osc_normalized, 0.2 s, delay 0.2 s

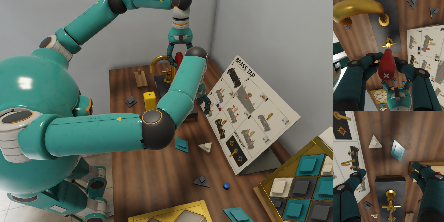R 557 -78 150, 0 0 -100, -100 -1 0, 104, tips 0 -61 146, 12 60 147, -12 60 147. L 553 90 281, 0 0 -100, 97 -25 0, 17, tips 0 17 145, 12 -19 146, -12 -15 145. Base. Camera 342 -656 692, 15 74 -65, 98 -21 -2

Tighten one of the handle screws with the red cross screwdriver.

[0.000, 0.000, 0.000, 0.000, 0.000, 0.000, -0.64, 0.000, 0.000, 0.000, 0.000, 0.000, 0.000, 0.000, 0.000, 0.000, -0.004, 0.005, -0.005, 0.000, -0.002, 0.629, 0.97, 0.000, 0.000, 0.000, 0.000, 0.000, 0.000, 0.000, 0.000, 0.000, 0.000, 0.000, 0.000]
